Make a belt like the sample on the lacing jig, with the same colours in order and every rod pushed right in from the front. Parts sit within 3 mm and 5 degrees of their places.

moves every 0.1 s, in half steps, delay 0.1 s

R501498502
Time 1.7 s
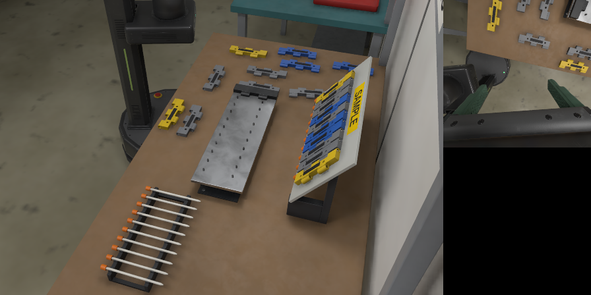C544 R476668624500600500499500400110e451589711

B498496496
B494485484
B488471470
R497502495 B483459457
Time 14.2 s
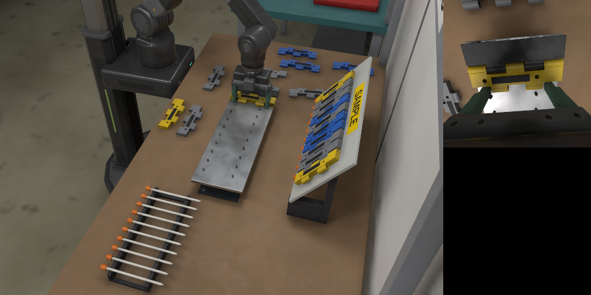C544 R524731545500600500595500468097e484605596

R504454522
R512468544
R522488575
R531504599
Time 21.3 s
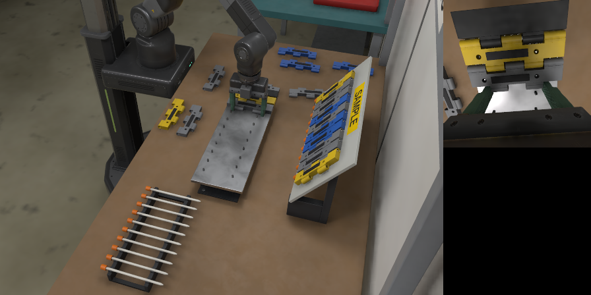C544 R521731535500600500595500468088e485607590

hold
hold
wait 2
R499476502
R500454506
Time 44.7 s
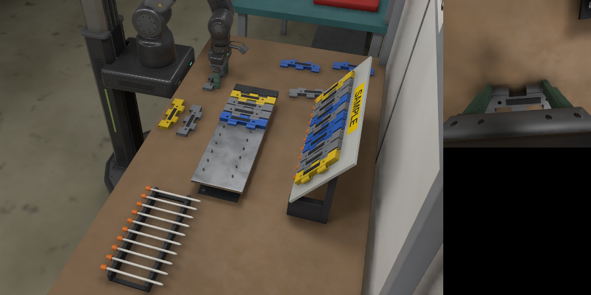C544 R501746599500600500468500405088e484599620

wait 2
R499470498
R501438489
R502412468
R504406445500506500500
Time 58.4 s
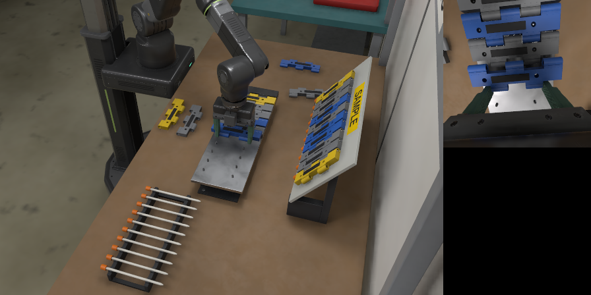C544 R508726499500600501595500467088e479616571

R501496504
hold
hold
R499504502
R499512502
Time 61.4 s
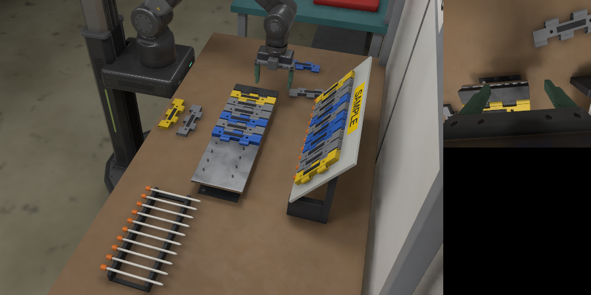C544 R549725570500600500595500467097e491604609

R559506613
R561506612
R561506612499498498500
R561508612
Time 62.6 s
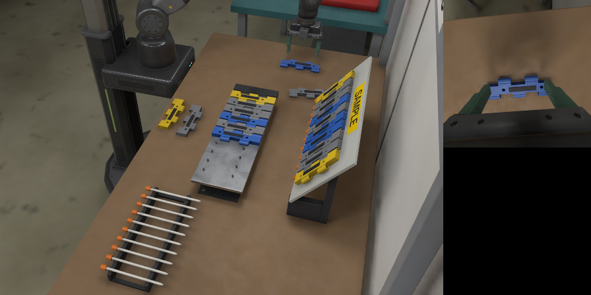C544 R579736625500600500595500468097e511615636

R498498499
hold
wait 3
R497498497
hold
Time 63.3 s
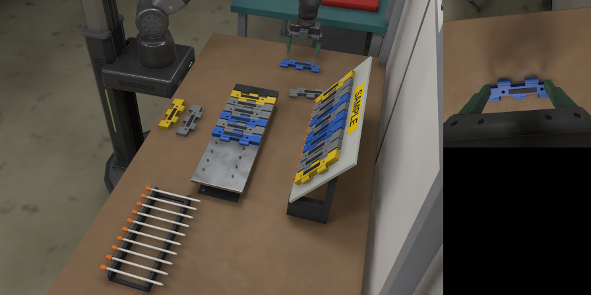C544 R579736625500600500595500468097e511615636

hold
hold
R498520499
R499540498
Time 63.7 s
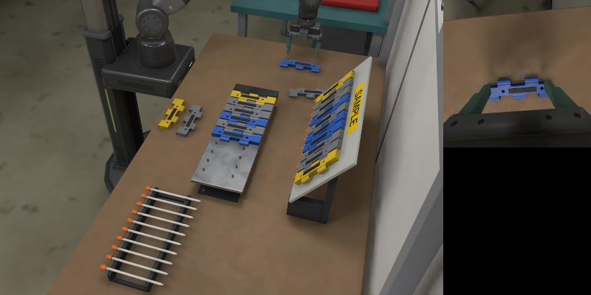C544 R579738624500600500595500468097e511616636

R499546498
R498538501
R496520501
hold
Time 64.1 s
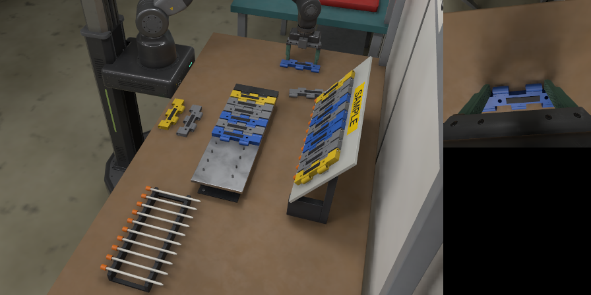C544 R579746624500600500595500468097e516620636

R498498499
R498498499500500500479
hold
hold
hold
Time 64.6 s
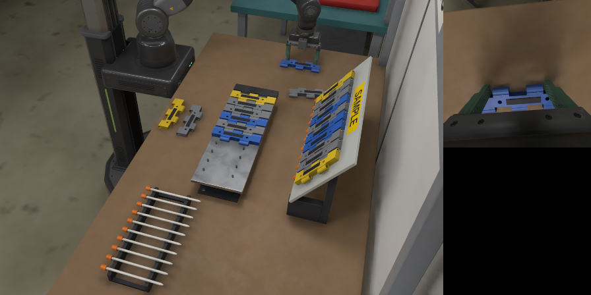C544 R579746624500600500595500468088e516620636

hold
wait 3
R497466497
R493432489
R481406466500502500500
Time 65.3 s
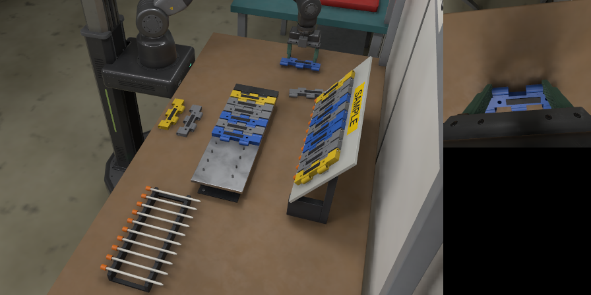C544 R578739624500600500595500468088e512616636

R466404441500508500500
R450424412500526500500
R441456394500546500500
R437480387500568500500
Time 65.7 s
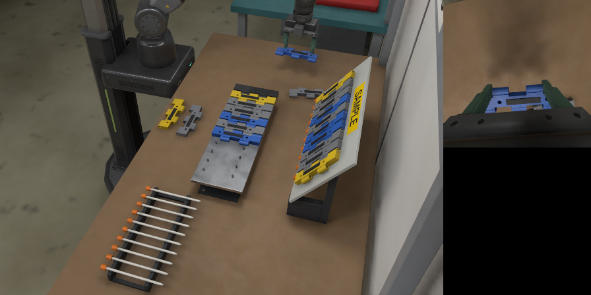C544 R569724607500600500587500451088e500607627

R436492385499584502500
R437498387499590502500
R437498387498594501500
R435498389498594501500
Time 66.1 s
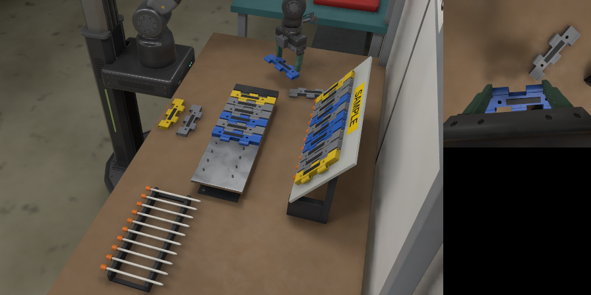C544 R554723579500600500531500405088e494604616

R435498389500594500500
R437498388500594500500
R437498388500594500500
R437498388499594502500
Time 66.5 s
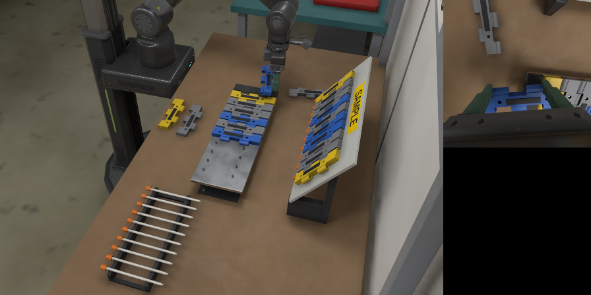C544 R541723555501600501463501407088e489604605

R437498388499594502500
R437498388498594501500
R438496390498594501500
R438496390500594500500
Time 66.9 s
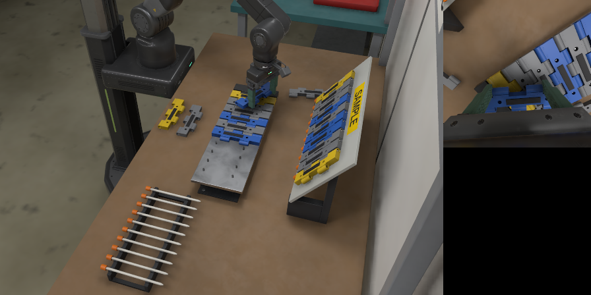C544 R529722534500600500416500446088e485607592

R438498390500594500500
R437498388498588501500
R437496388498578501500
R437500388498562501500
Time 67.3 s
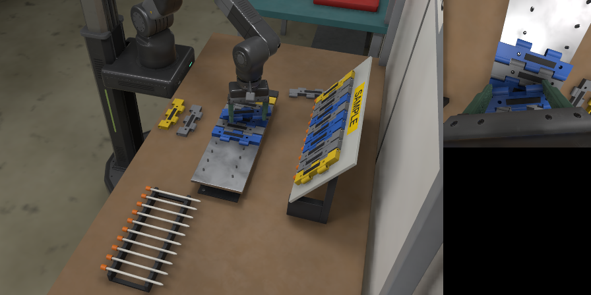C544 R516722510500600501400500508088e481612578

R438504392498544501500
R451512416500528500500
R467516445500516500500
R485512473498506501500
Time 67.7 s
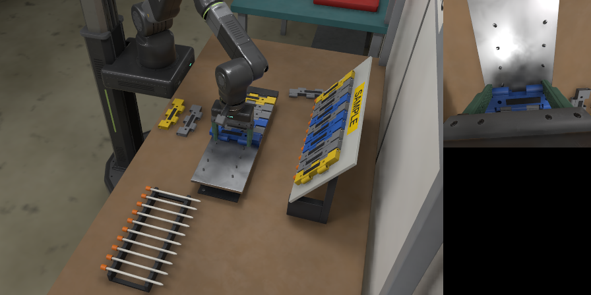C544 R506725491500600501405500531088e479619566

R494502493
hold
hold
hold
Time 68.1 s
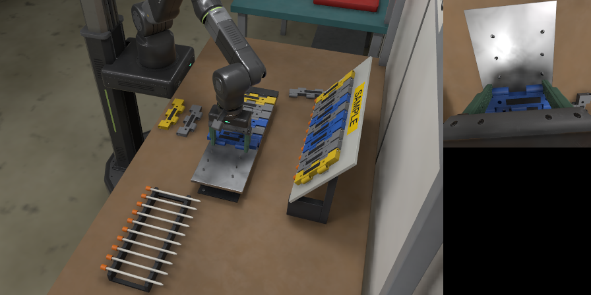C544 R505726490500600500405500532088e479620566

hold
R499498504
R500498506
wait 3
R498504501
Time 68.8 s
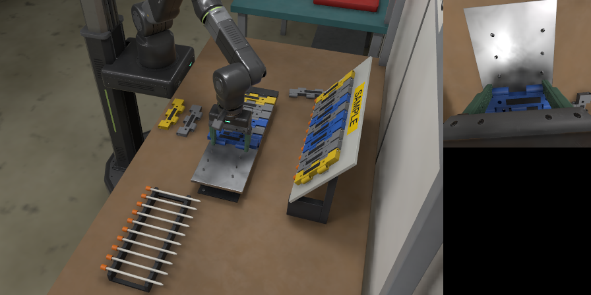C544 R506726490500600500405500532088e479620566

R498510501
R500516500
R499516502
R499514502
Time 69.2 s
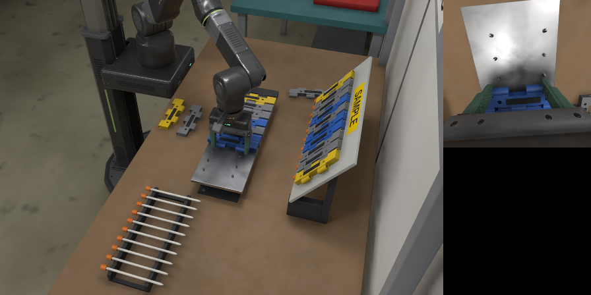C544 R506729490500600500405500532088e479621565

R499510502499502498514
R499506502500502500509
R499500502500500500500
hold
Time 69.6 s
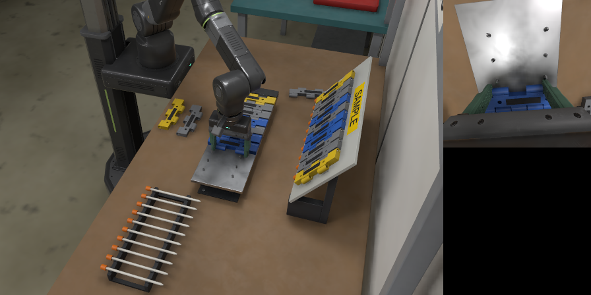C544 R506731490500600500405500532102e480622564

hold
hold
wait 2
R499476502
R505458509
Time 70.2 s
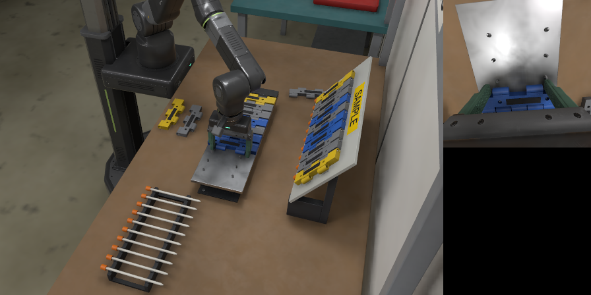C544 R506729490500600500405500532097e479621564

R526464536
R551486567500498500500
R571496587500496500500
R577496595500496500500
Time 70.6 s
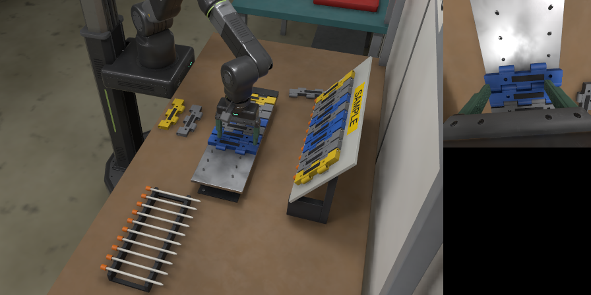C544 R517725504500600500405500531097e482616573

R578496599500494500500
R578496599500494500500
R578498599500494500500
R578498599500492500500
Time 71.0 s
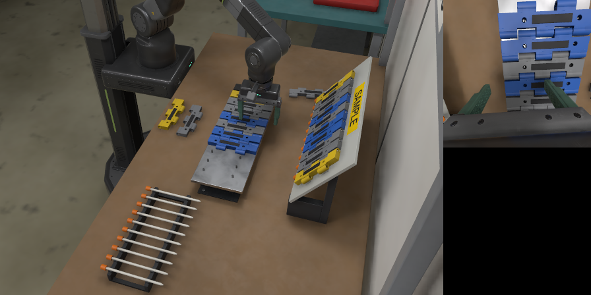C544 R532725522500600499404500527097e489612585

R578498599502492499500
R580496599501494498500
R580496599499494498500
R578496599500492500500
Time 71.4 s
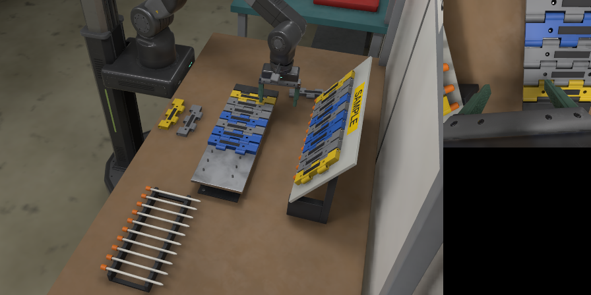C544 R550724543500600499402500522097e496611596

R578498599502492499500
R578498597502494499500
R580500597500494500500
R578506597500494500500
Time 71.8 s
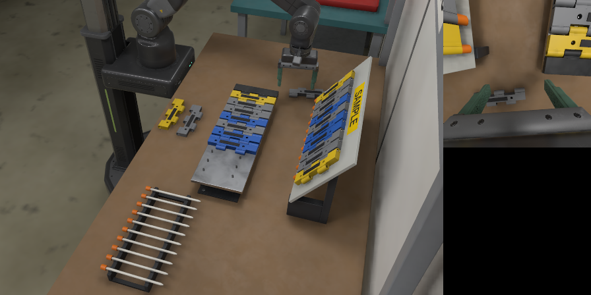C544 R567724564499600500401500517097e503613606

R572524591
R562542577501498498500
R541552551
R517550526
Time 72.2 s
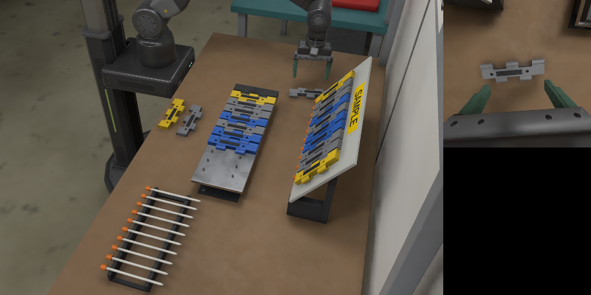C544 R580732580500600500401500515097e512619613

R504530507
R500510500
hold
hold
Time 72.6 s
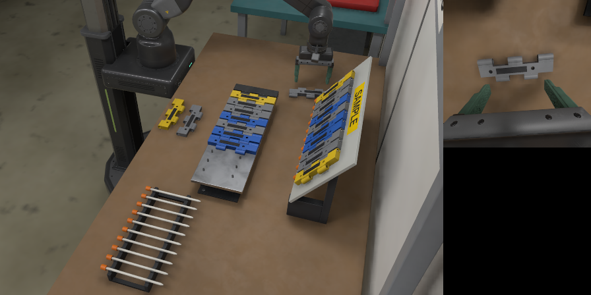C544 R581736581500600500401500515097e514621613

hold
hold
R498498499
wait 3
R496520499
R496538499
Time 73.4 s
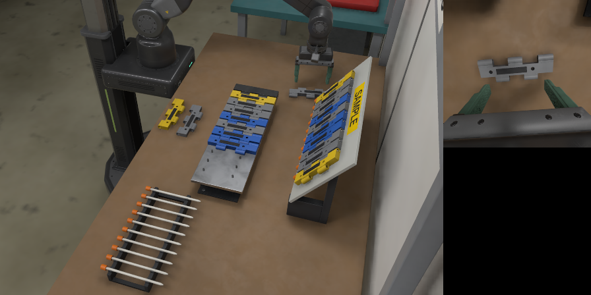C544 R581737581500600500401500515097e515621613

R498546501
R498538501
R498522501
hold
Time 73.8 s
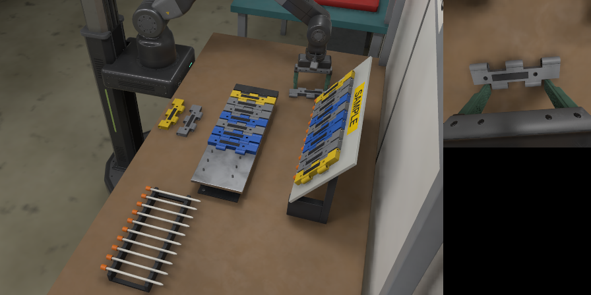C544 R580746581500600500401500515097e518625612

R498498501
R498498501500500500479
R498498501
hold
hold
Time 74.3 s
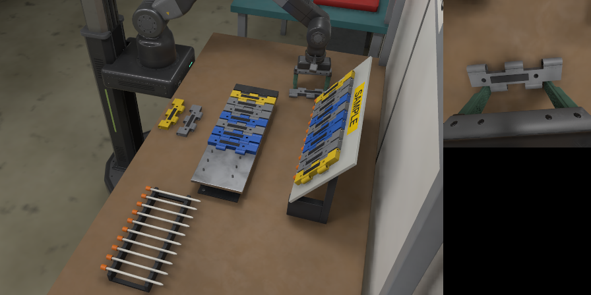C544 R580746581500600500401500515088e518625612

hold
hold
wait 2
R496468499
R492436492
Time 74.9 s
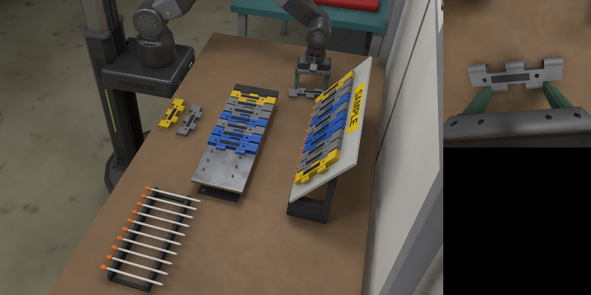C544 R580742581500600500401500515088e517624612

R479410475
R463404456500494500500
R445420434500472500500
R432448417499450502500
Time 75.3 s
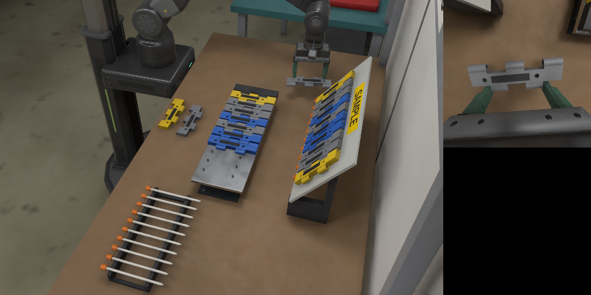C544 R571724569501600500400501501088e506614610

R429474411499430502500
R431488413500418500500
R432494415500412500500
R432492417498410501500
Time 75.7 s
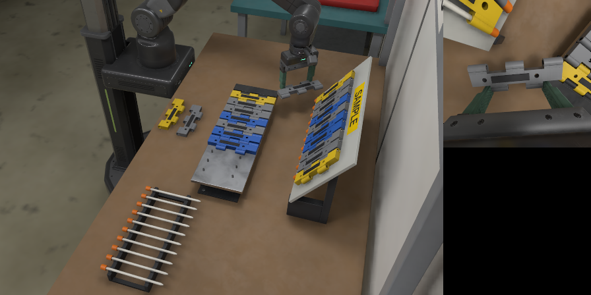C544 R557722550500600501417501444088e499611601

R433494419498410501500
R433494421500410500500
R433494419500410500500
R433494419498410501500
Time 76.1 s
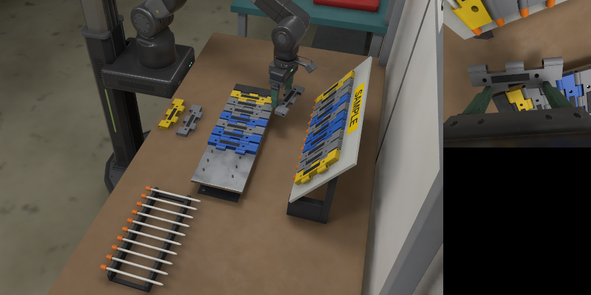C544 R544721535500600501462501408088e493611592

R435494418498412501500
R435494420498412501500
R433494421498410501500
R433494419498410501500
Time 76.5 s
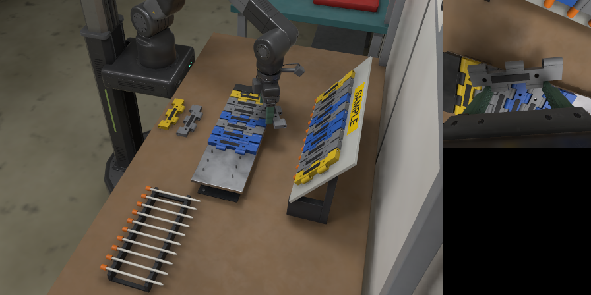C544 R531720517500600500526500403088e487612583

R435494418500410500500
R435494418500412500500
R433494419498420501500
R430496417498430501500
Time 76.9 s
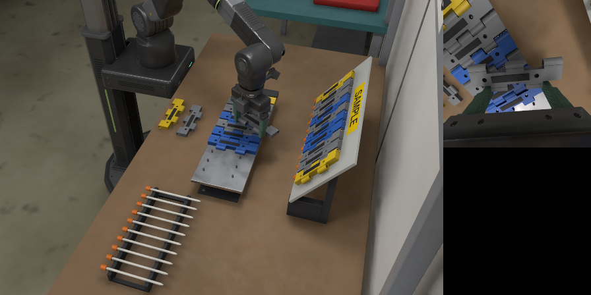C544 R516720499500600501578501438088e482616573

R430504417498444501500
R434514422500456500500
R453524442500474500500
R473530468498488501500
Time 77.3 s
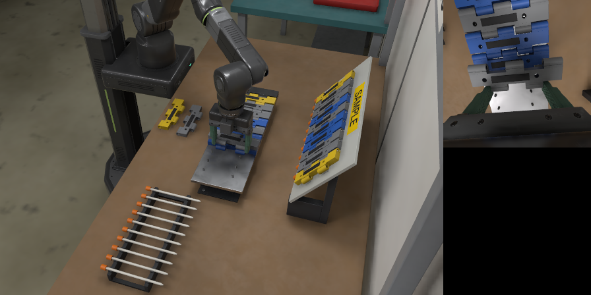C544 R503724482499600501594501467088e478623562

R489520489
hold
R499498502
hold
hold
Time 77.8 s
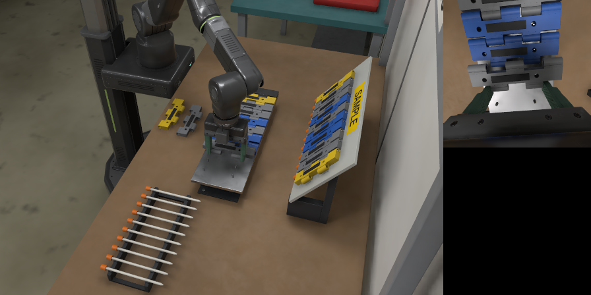C544 R502726481499600500595501468088e478625560

hold
R499496504
hold
R499498504
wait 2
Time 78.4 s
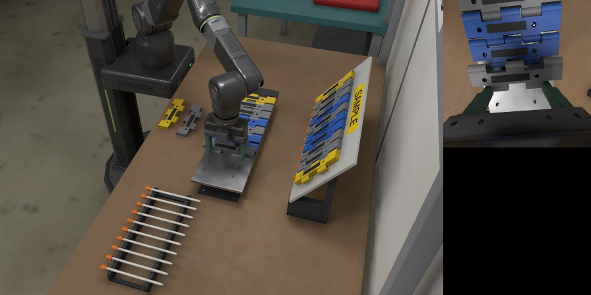C544 R502726481499600500595501468088e478624560

hold
R501502502
R501510502501502498500
R501516502
R499518502
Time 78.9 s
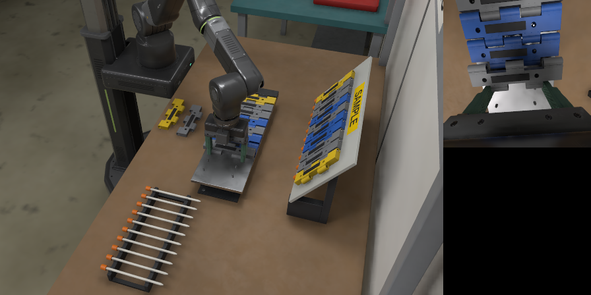C544 R503727481500600500594500467088e478626559

R499514504
R499510502498500501514
R499504502498500501509
hold
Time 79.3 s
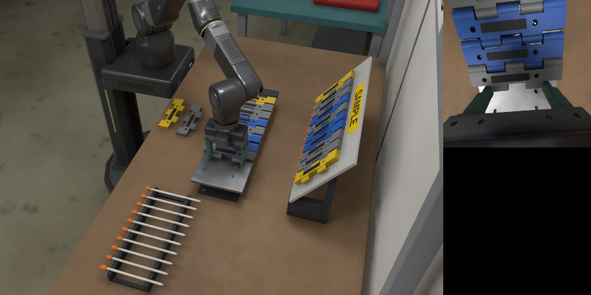C544 R502731481500600500594500467088e479626559

hold
hold
hold
hold
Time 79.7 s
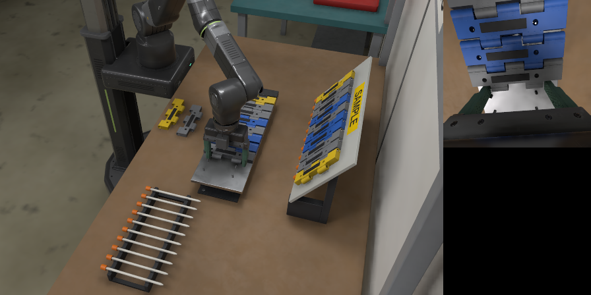C544 R502731481500600500594500467097e479626559

hold
R499476502
R497454505
R493440520500502500500
R486444539500512500500
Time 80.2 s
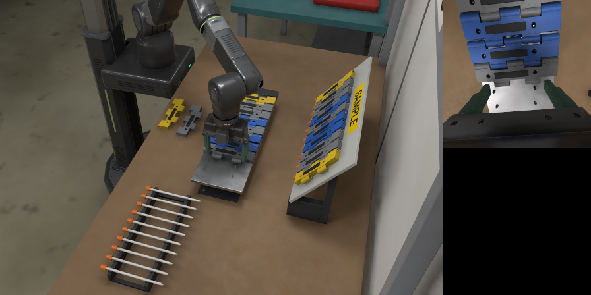C544 R502722484500600500594500466097e477622562

R474464567500540500500
R466488590500568500500
R461506602500582500500
R459514602500586500500
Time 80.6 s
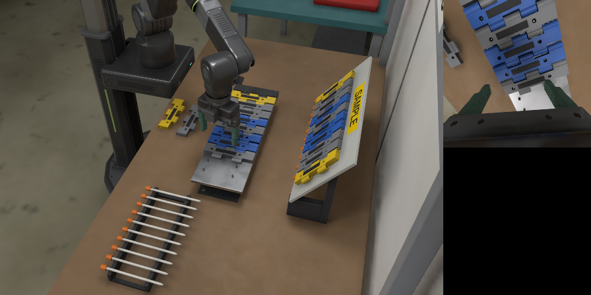C544 R496720500500600499572500430097e472610574

R460520600502588499500
R462520599502590499500
R463522601500586500500
R461526602500580500500
